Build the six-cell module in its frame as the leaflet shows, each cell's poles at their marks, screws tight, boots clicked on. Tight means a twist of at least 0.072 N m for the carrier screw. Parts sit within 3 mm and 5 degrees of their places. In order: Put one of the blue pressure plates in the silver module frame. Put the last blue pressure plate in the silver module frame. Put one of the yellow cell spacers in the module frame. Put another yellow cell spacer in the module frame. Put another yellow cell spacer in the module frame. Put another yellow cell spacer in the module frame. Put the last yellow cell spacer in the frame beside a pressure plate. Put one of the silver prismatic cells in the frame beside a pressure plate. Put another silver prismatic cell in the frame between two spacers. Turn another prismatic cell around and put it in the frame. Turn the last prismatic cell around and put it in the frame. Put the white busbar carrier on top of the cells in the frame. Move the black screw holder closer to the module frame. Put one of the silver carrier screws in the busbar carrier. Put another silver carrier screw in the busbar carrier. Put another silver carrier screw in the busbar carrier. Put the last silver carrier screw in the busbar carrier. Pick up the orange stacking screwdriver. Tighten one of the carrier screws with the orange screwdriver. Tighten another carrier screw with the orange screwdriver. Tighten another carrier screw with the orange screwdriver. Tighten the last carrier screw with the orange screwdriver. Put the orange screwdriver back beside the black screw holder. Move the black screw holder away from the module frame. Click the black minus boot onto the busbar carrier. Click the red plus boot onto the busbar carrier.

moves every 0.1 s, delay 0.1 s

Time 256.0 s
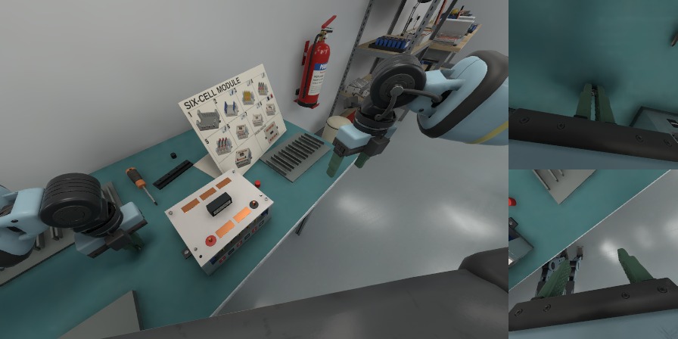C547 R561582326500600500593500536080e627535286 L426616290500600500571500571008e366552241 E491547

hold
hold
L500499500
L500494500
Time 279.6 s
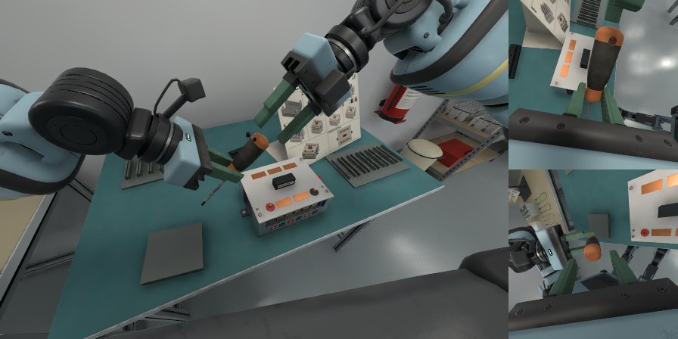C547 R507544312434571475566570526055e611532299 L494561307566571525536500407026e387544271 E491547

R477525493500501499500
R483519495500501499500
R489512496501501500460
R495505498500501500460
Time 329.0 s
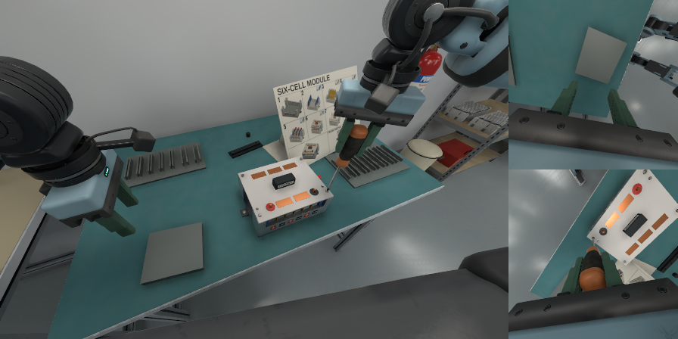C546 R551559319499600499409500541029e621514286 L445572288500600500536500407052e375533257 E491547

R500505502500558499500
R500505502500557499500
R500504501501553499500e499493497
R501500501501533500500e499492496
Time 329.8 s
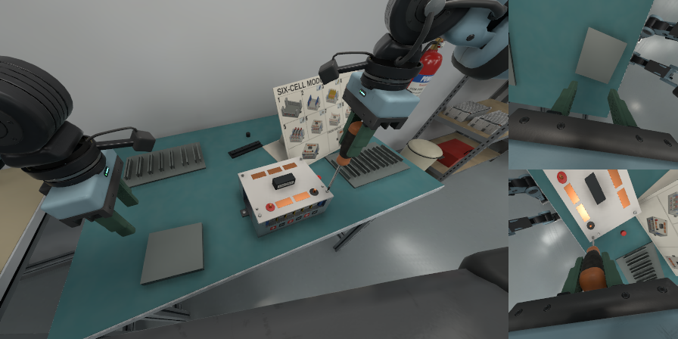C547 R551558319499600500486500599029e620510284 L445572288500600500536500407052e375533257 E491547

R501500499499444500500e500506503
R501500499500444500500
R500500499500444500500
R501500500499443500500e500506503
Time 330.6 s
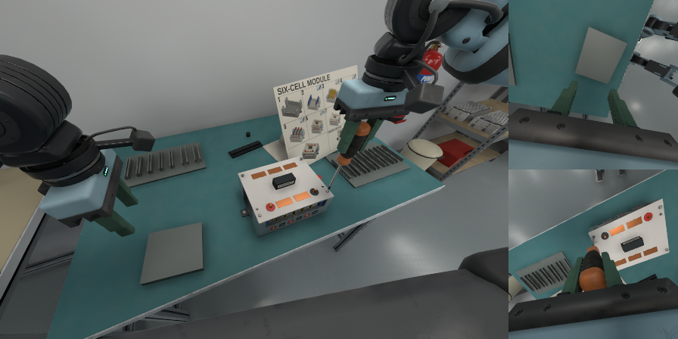C547 R552558319500600499404500472029e621517287 L445572288500600500536500407052e376533257 E491547

R501500501499443500500
R501501501499443500500e499506503
R500500501500443500500
R500499501500443500500
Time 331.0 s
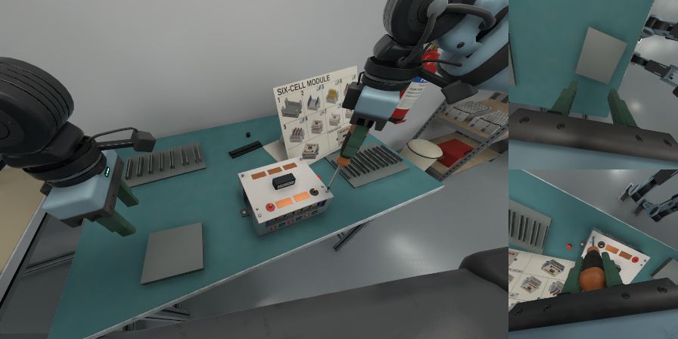C547 R552558319501600499459500409029e620520288 L445573288500600500536500407052e375533257 E491547

R500500501499443500500e500505502
R500500501499444500500
R500500501499444500500
R499500501499443500500e500505502
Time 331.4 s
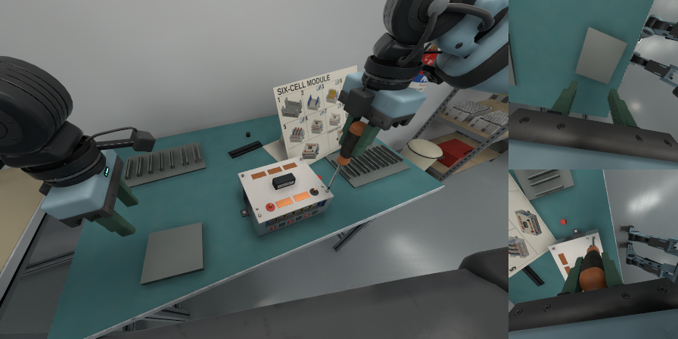C547 R552558320501600501542500409029e620522290 L445572288500600500536500407052e375533257 E491547

R499500501499443500500
R499500500499443500500
R499500500499447500500e499504502
R499500500500467500500
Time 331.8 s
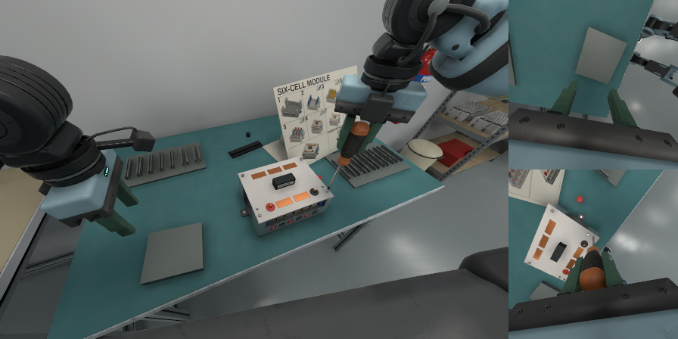C547 R552558320501600501596499474029e620525291 L445572288500600500536500407052e375533257 E491547

R500499500500489500500
hold
R500500500
R500501500
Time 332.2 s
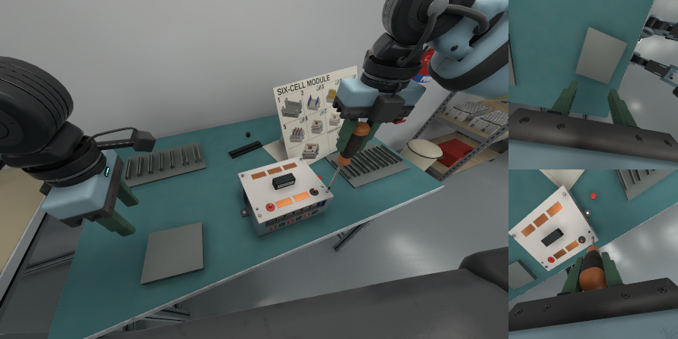C547 R552558320501600501600499503029e619526291 L445572288500600500536500407052e375533257 E491547

R499505500
R499509500500504500500
R500507500500524500500
R501505500501545500500
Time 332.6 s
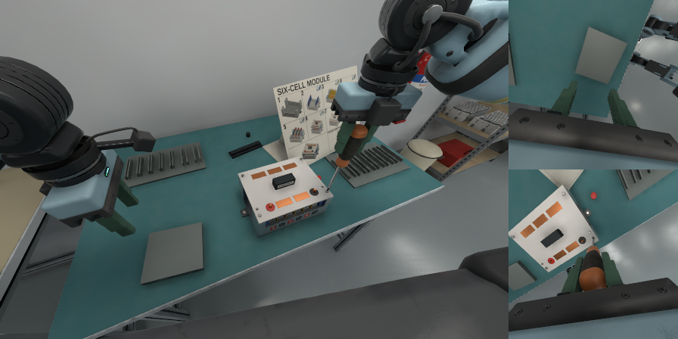C547 R552560320501600501600499501029e620526291 L445572288500600500536500407052e375533257 E491547

R501505500501555500500
R501505500501557500500e504496496
R501505500501558501500e502494496
R501505500501557501500e504495495
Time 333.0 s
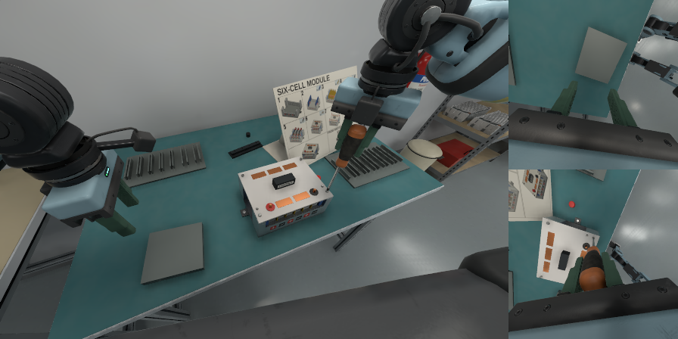C547 R552560320502600501573499432029e620525291 L445573288500600500536500407052e375533257 E491547

R500505500501557500500e502496497
R500505500501558500500e502496497
R500505500501558500500e501495497
R500505500501558500500
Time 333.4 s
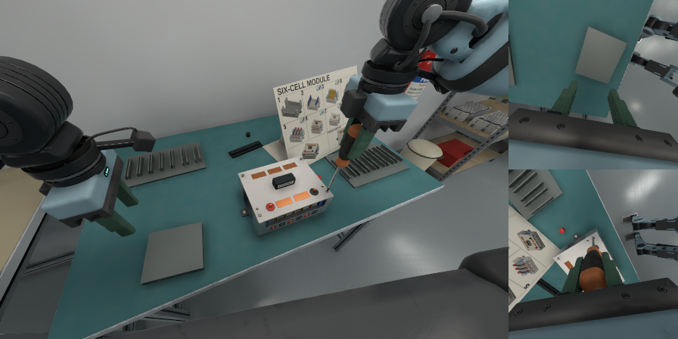C547 R552560320502600499496500400029e620522290 L445572288500600500536500407052e375533257 E491547

R499505500502557500500
R499505500502557500500
R499505501501558500500e500493497
R499505501501558500500
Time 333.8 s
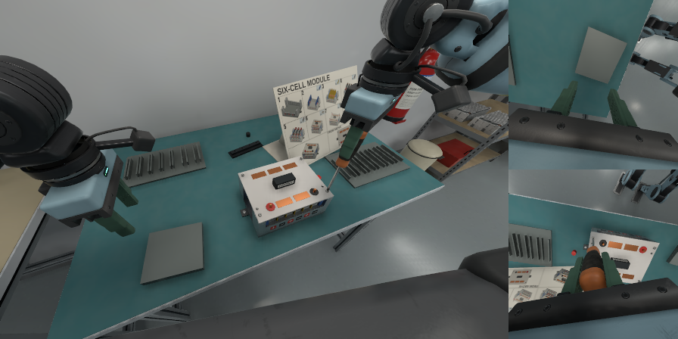C546 R552559319501600499421500439029e620519289 L445572288500600500536500407052e376533257 E491547

R499505501501557499500
R499505501501557499500
R500505501501557500500e501494496
R500505501501557500500e502493495
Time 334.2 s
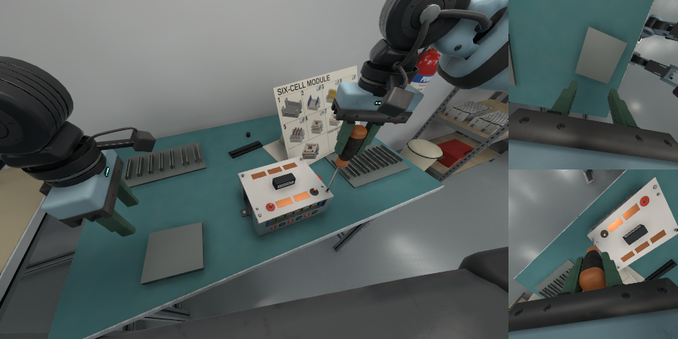C546 R551560319500600499402501521029e620517288 L445572288500600500536500407052e376533257 E491547

R500505501501558499500e500494497
R500505502501558499500e499494498
R500505502501558499500e499494498
R500504502501553499500e498493498
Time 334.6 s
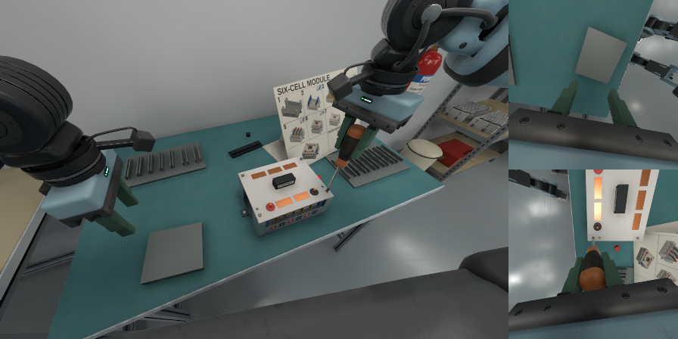C547 R551560319499600500453500588029e620513286 L445572288500600500536500407052e376533257 E491547

R500500501500533500500
R501495501500508500500
R501494500500479500500
R500497499500455500500
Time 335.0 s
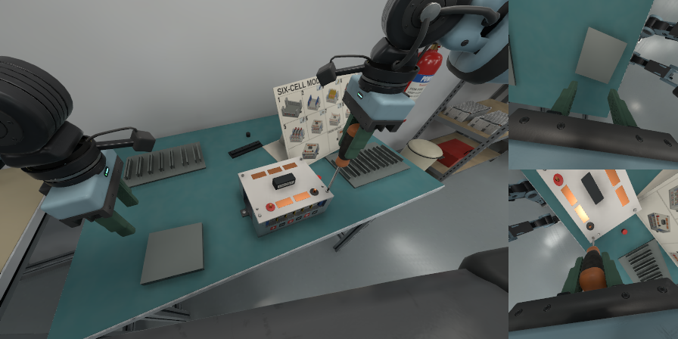C547 R551559320500600500499500600029e620511285 L445572288500600500536500407052e375533257 E491547

R500500499499445500500e499506504
R501500499499443500500
R500499499500444500500
R501500499500443500500e501506502
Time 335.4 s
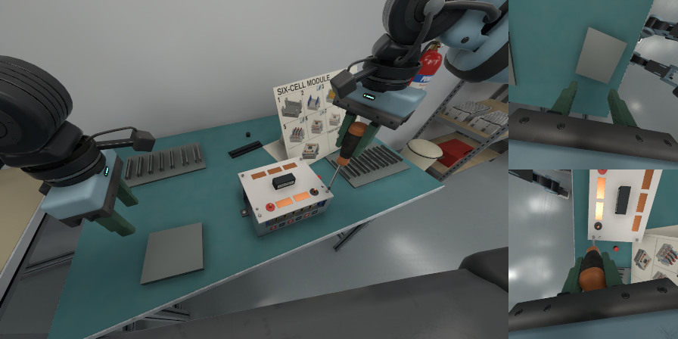C547 R551558319500600499431500572029e620514286 L445572288500600500536500407052e375533257 E491547

R501500500499443500500
R501500500499444500500
R501500500499444500500e501506502
R501500500499443501500
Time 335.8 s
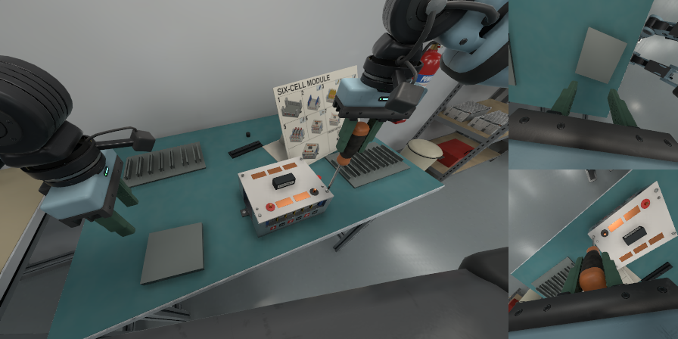C547 R552558319501600499400501494029e620517288 L445572288500600500536500407052e375533257 E491547

R501500500499443501500
R501501501499443500500e501506502
R501500501500443500500
R501499501500443500500
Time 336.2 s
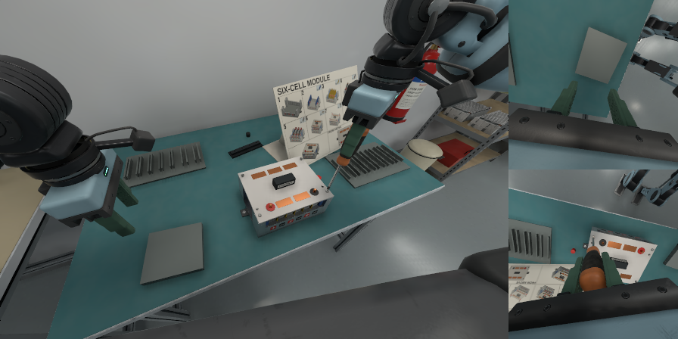C547 R552558319501600499440500420029e620520289 L445572288500600500536500407052e375533257 E491547

R500500501499443500500e500505502
R500500501499443500500
R500500501499444500500
R500500501499443500500e499506503
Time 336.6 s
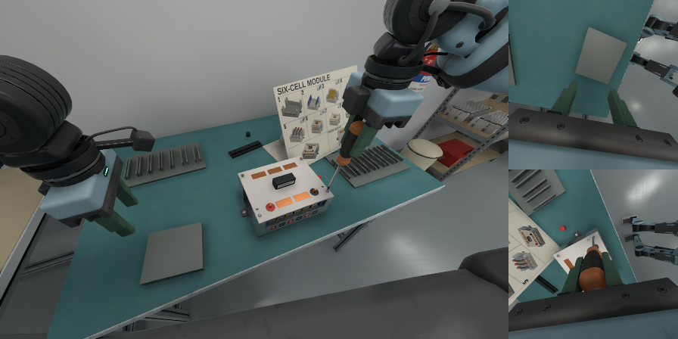C547 R552558320501600500522500402029e620522290 L445572288500600500536500407052e375533257 E491547

R499500501499443500500
R499500501499444500500e500505502
R499501500499443500500
R498499500499447500500
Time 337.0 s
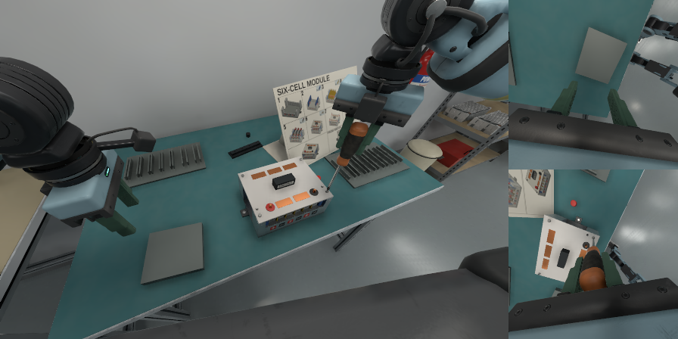C547 R552559320501600501589499454029e620526291 L445573288500600500536500407052e375533257 E491547

R499500500500467500500e499502501
R500500501500489500500
R500500500500498500500
hold
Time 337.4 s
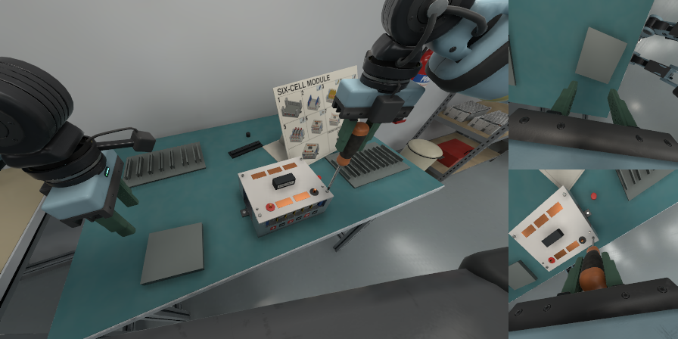C547 R552558320501600501600499503029e619527292 L445572288500600500536500407052e375533257 E491547

R500501500
R500505500
R500509500500504500500
R501507500500524500500
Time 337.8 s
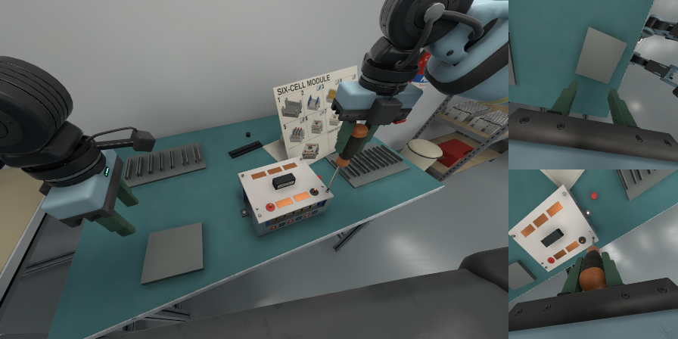C547 R552560320501600501600499502029e619527292 L445572288500600500536500407052e375533257 E491547

R501505500500545500500
R501505500500555500500e501494497
R501505500501557500500
R501505499501558500500
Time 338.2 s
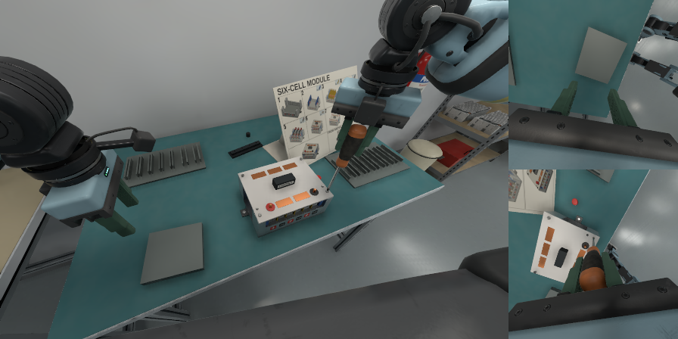C547 R552560320502600500580499440029e620525291 L445572288500600500536500407052e375533257 E491547

R501505500501558500500
R500505500501557500500e502495497
R500505500501557500500e502493496
R500505500501557500500e502496497
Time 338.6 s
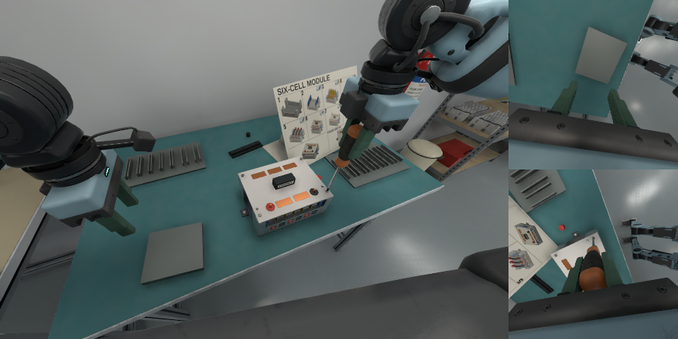C547 R552560320502600499506499400029e620524291 L445573288500600500536500407052e375534257 E491547

R500505500501558500500e502497497
R500505500501558500500e502497497
R499505500501557499500e502496497
R499505500501558499500e501494497
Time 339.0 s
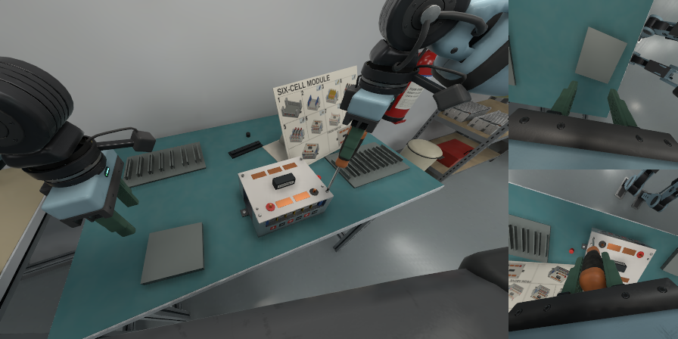C546 R552560319501600498421500439029e620520289 L445572288500600500536500407052e375533257 E491547

R499505500501558499500e502496497
R500505500501557499500e501495497
R500505501501557499500e501495497
R499505501501558499500e502496497
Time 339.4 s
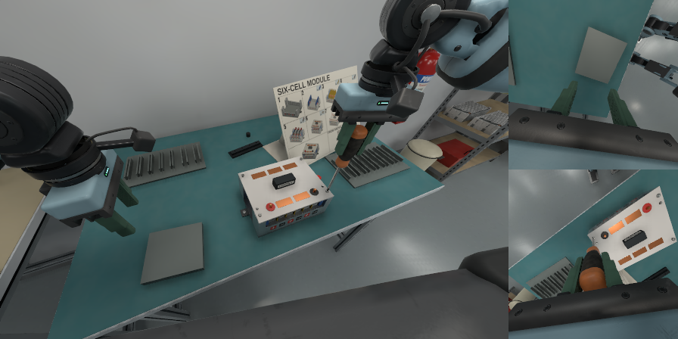C547 R551560319500600498402500520029e620517288 L445572288500600500536500407052e376533257 E491547

R499505501501557499500e501495497
R500505502501557499500e500494497
R500505502501558499500e499494498
R500505502501558499500e500493497
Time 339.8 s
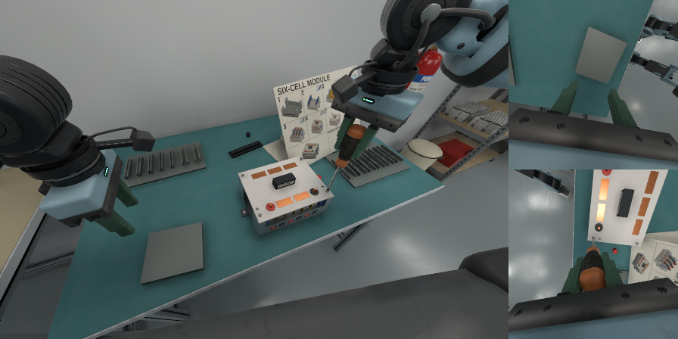C547 R551560319500600499443501582029e620515287 L445572288500600500536500407052e376533257 E491547

R500504501501554500500
R501500501500534500500
R501495501500508500500
R500494500500478500500
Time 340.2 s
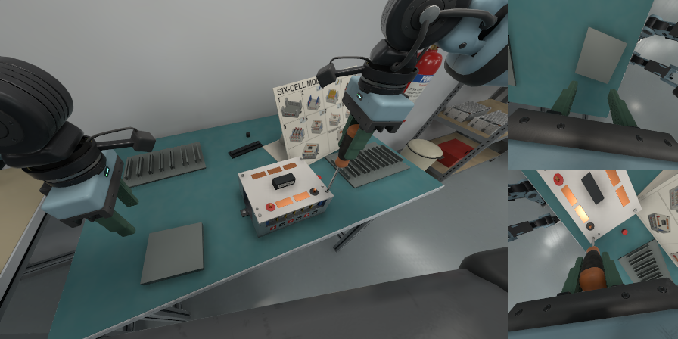C547 R551560320499600500501500600029e620513285 L445572288500600500536500407052e375533257 E491547

R500497498500455500500
R501500498499446500500e500506503
R501500500499444500500
R500499500499443500500
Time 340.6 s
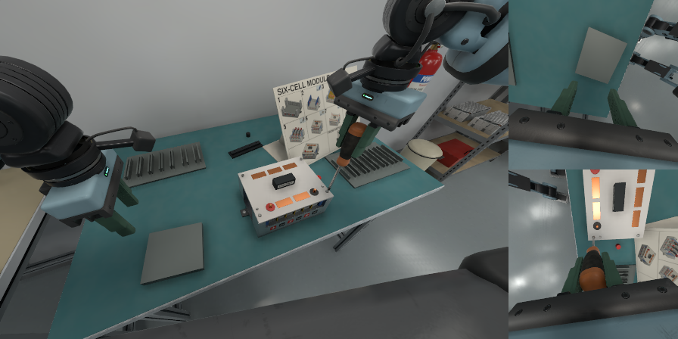C547 R551559319500600499439501579029e620514286 L445572288500600500536500407052e375533257 E491547

R500500499499443500500e500506503
R501500499499443501500
R502500500499444501500
R502500501500444501500e500505502
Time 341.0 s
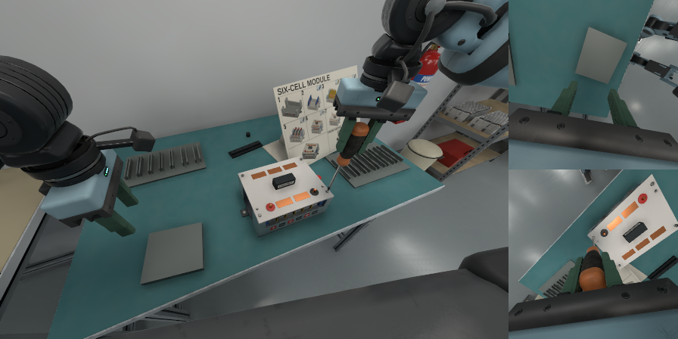C547 R552558319501600498400501504029e620517288 L445572288500600500536500407052e376533257 E491547

R501500501500443500500
R500500500500443500500
R501501500499443500500e500506502
R501500501499444500500
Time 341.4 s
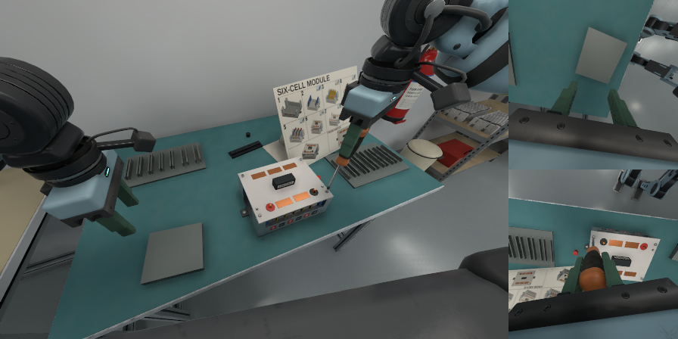C547 R552559319502600499432501426029e620521289 L445573288500600500536500407052e375533257 E491547

R501499501499444501500
R500500501499444501500e499504502
R500501501499443500500
R500500501499443500500
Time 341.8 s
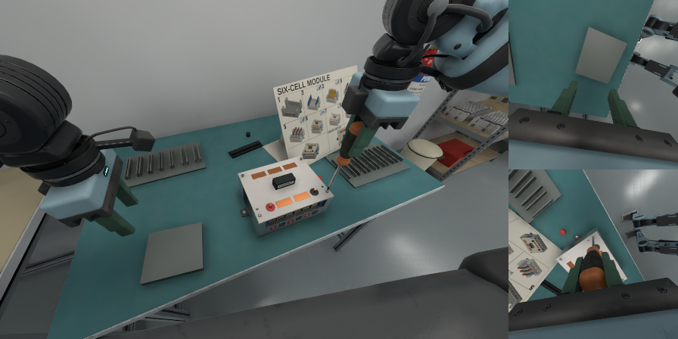C547 R552558320502600500511500401029e620523290 L445572288500600500536500407052e375533257 E491547

R499500501499443500500
R499499501499443500500e500505502
R499500501499443501500
R499500501499443501500e500504501
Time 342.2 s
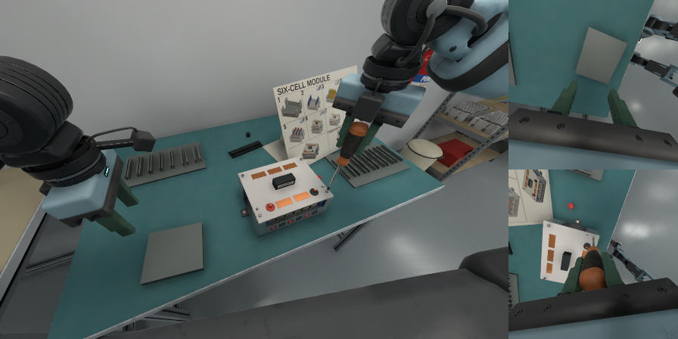C547 R552558320501600501583499445029e619526291 L445572288500600500536500407052e375533257 E491547

R499500500499447500500
R499500500500467500500
R500500500
hold
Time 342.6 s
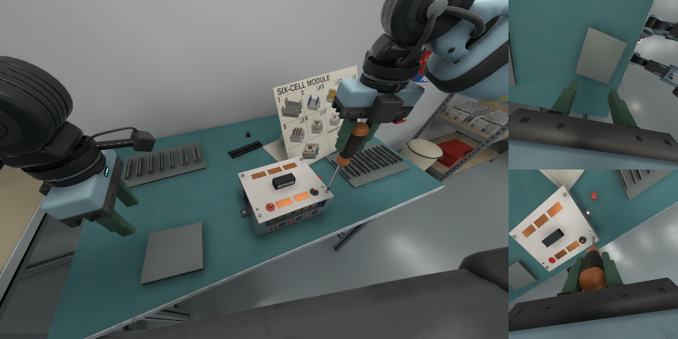C547 R552558320501600501600499503029e619528292 L445572288500600500536500407052e375533257 E491547

R500500500500500500500
R500500500
R500501500
R500505500e502499498
R500509500500504500500e503495496
R501506500500524500500e502493496
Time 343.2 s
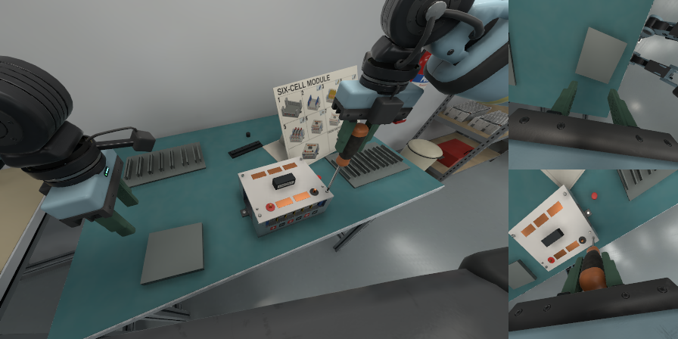C547 R552560320501600501600499503029e619528292 L445572288500600500536500407052e375533257 E491547

R501505500501545500500e502493496
R501505500501555500500e501494497
R501505500500557500500e501496498
R501505500501557500500e501497498
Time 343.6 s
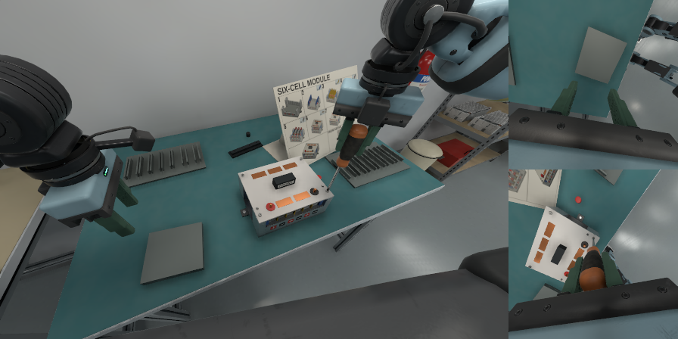C547 R552560320501600501586499449029e620524290 L445572288500600500536500407052e376533257 E491547

R501505500501558500500e500496498
R500505500501558500500e501497498
R500505500501557500500e502496497
R500505500501557500500e501495497
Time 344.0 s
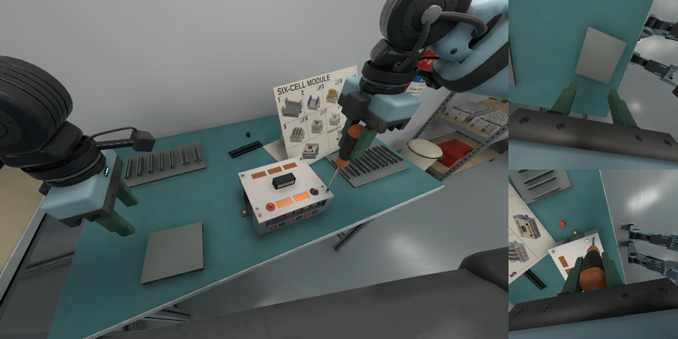C547 R552560320502600500517499401029e620522290 L445572288500600500536500407052e376533257 E491547

R500505500501558499500e502496497
R499505500501558499500e501496498
R499505500502558499500e501494497
R499505500502557499500
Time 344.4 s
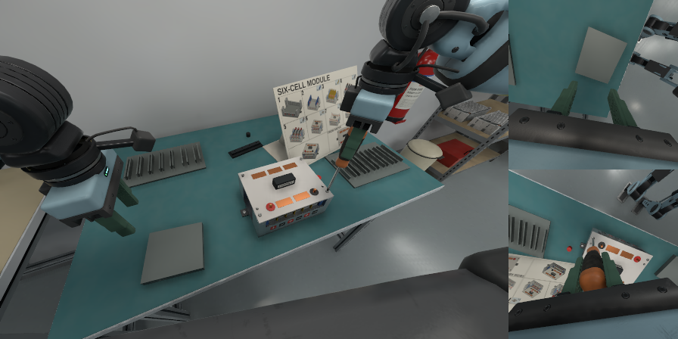C547 R552560319502600498436500423029e620519289 L445572288500600500536500407052e376533257 E491547

R499505500501557500500
R500505501501557500500
R499505501501558499500e502494496
R499505501501556499500e501493496
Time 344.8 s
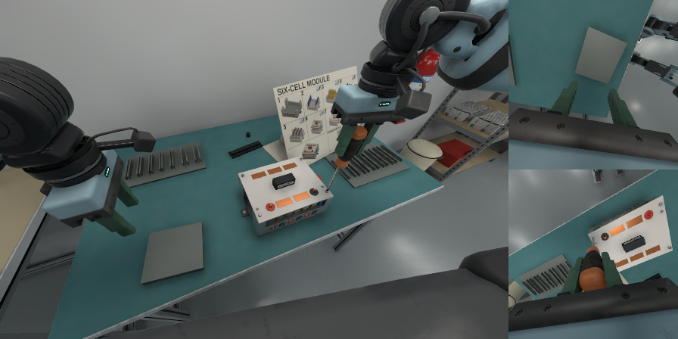C547 R552560319500600498400500498029e621517288 L445573288500600500536500407052e375533257 E491547

R499505501501554499500e500498499
R500505502501554499500e500498499
R500505502501556499500
R500505502501557499500
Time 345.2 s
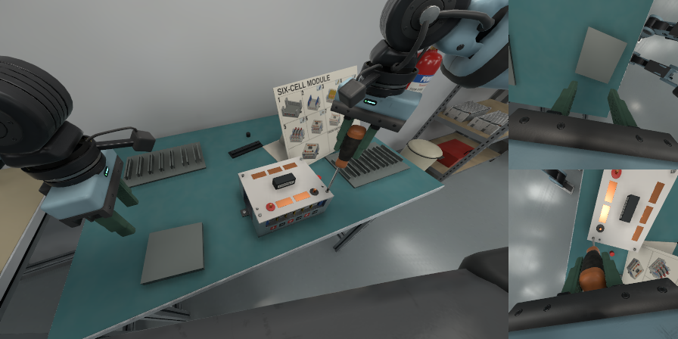C547 R551560319500600499431501573029e620514286 L445572288500600500536500407052e376533257 E491547

R500505502501556499500
R501501501500538500500
R501496501500514500500
R500494500500484500500e498497500
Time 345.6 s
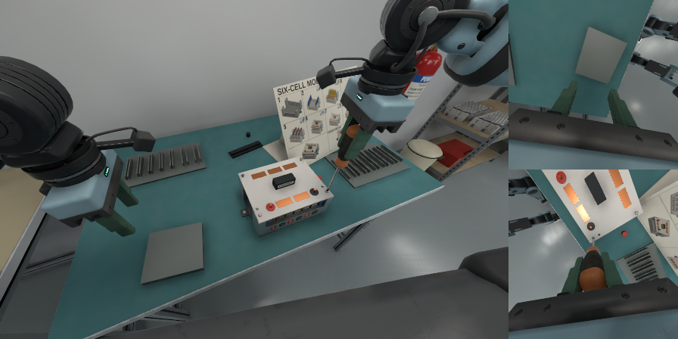C547 R551560320499600500499500600029e620513285 L445572288500600500536500407052e376533257 E491547

R500496499500458500500e499500501
R500499498499446500500
R501500499499444500500
R501500500500446500500e500502501
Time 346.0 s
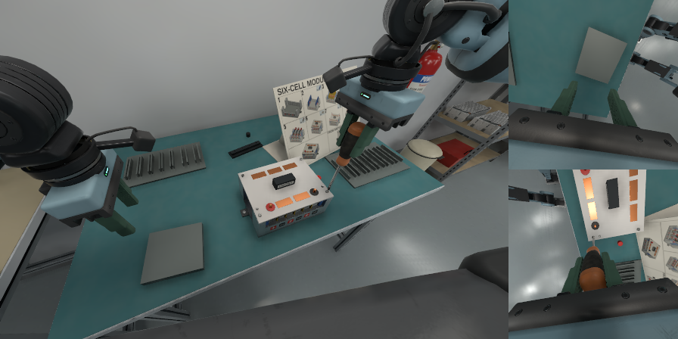C547 R551559319500600499450501587029e620513286 L445572288500600500536500407052e376533257 E491547

R501500500500447500500
R501499499499447501500
R501500499499446501500e500505502
R501500500499444500500
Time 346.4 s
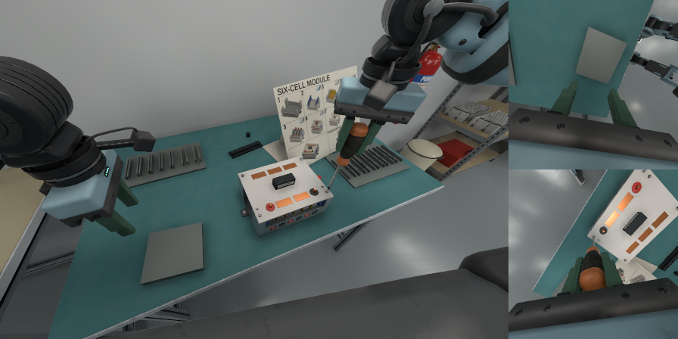C547 R552559319500600499403501523029e620516287 L445572288500600500536500407052e376533257 E491547

R501500500500443500500
R501501501499443501500
R502500501499443500500e500505502
R501500501499443500500
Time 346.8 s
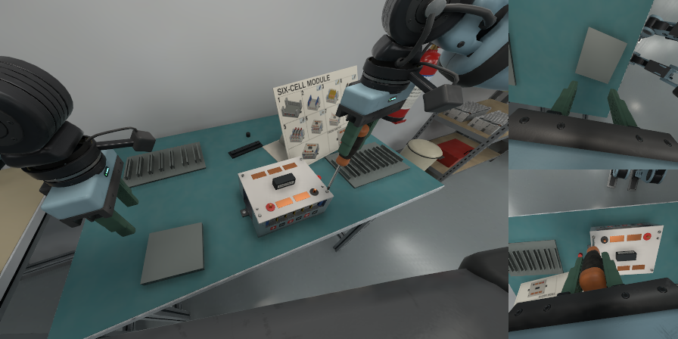C547 R552559319501600499419500441029e620519288 L445572288500600500536500407052e376533257 E491547

R500500501499443501500
R500500501499443501500e500506502
R501500501500443500500
R500500501500443500500
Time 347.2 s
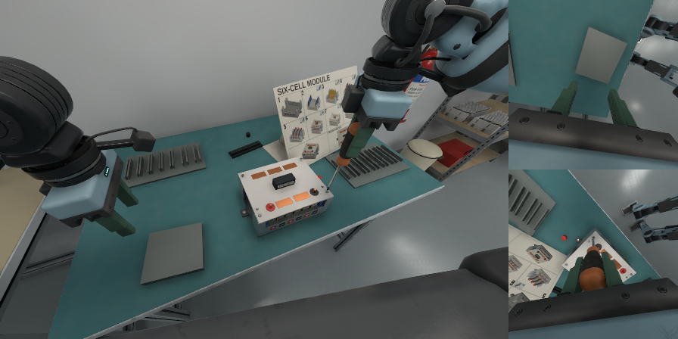C547 R552559320502600499492500400029e620521289 L445572288500600500536500407052e375533257 E491547

R499500501499444500500e499506503
R499500501499444500500
R499500501499443500500e501504501
R499500501499443500500
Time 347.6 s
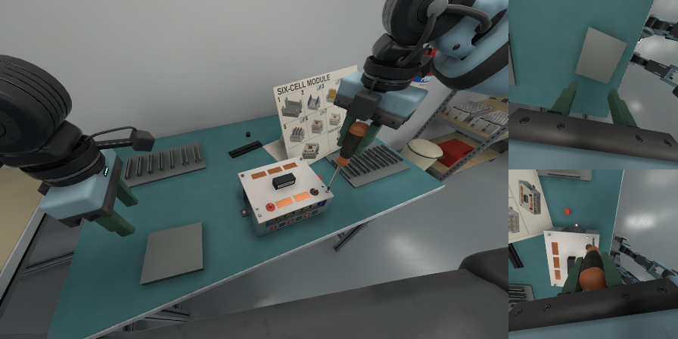C547 R552558320502600501571500430029e620524290 L445572288500600500536500407052e375533257 E491547

R499500500499443500500
R499501500499459500500
R500500500499482500500
R500499500
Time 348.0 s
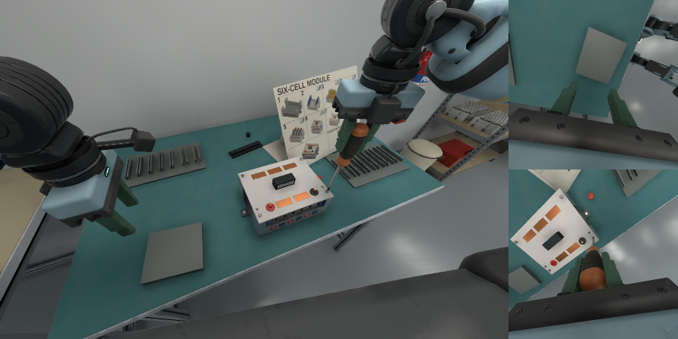C547 R552559320501600501600499500029e619527292 L445572288500600500536500407052e375533257 E491547

hold
hold
R500503500
R500508501e503501498
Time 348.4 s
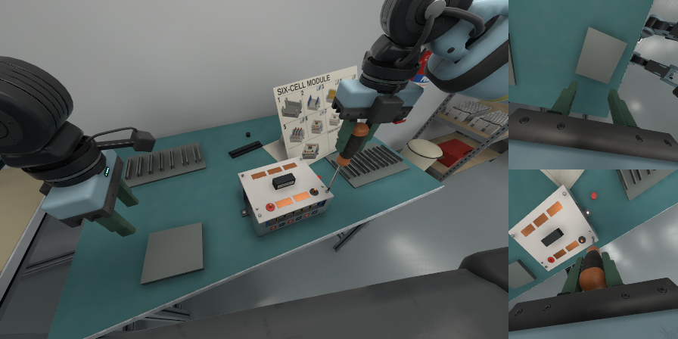C547 R552559320501600501600499503029e619527292 L445572288500600500536500407052e375533257 E491547

R500508501501515500500e502499498
R501505500501538500500e502496497
R501505500501552500500
R501505500501557500500
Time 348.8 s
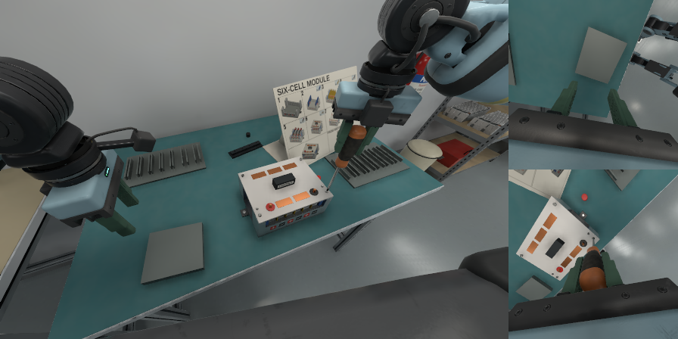C546 R552560320501600501591499458029e620525291 L445573288500600500536500407052e375533257 E491547

R501505500501558500500
R501505500501557500500e503495496
R500505500501557500500e501494497
R500505500502558500500e502496497
